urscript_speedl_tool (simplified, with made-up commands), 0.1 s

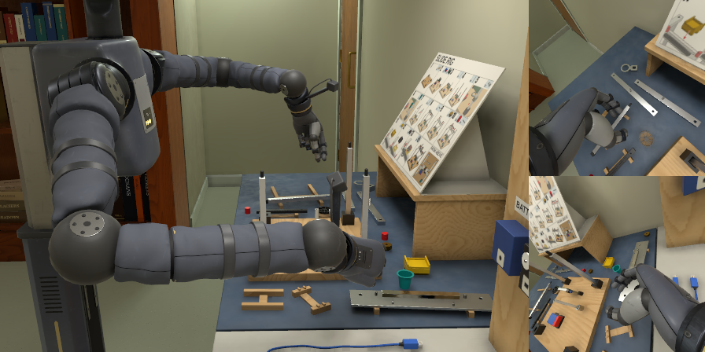R 143 420 842, -17 47 87, 97 24 6, 36, tips 15 22 124, 24 72 125, 6 73 125, -10 40 66, -21 39 60. L 145 391 1392, 14 92 -36, -30 -30 -90, 31, tips 16 -24 124, 24 -69 125, 6 -70 125, -10 -41 66, -21 -39 60. Base. Camera 1362, -1 30 95, 100 2 0

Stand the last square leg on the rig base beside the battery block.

right: speedl(in_tool([0.000, 0.000, 0.000, 0.00, 0.00, 0.00]), a=5)
right: rq_move(160)
right: set_thumb([0.000, 0.000, 0.000])
right: set_index([0.000, 0.000, 0.000])
right: set_middle([0.000, 0.000, 0.000])
right: set_ring([0.000, 0.000, 0.000])
right: set_little([0.000, 0.000, 0.000])
left: speedl(in_tool([-0.036, -0.027, 0.028, 0.30, -0.31, -0.45]), a=5)
left: rq_move(176)
left: set_thumb([0.000, 0.000, 0.000])
left: set_index([0.000, 0.000, 0.000])
left: set_middle([0.000, 0.000, 0.000])
left: set_ring([0.000, 0.000, 0.000])
left: set_little([0.000, 0.000, 0.000])
set_base([0.000, 0.000, 0.00])
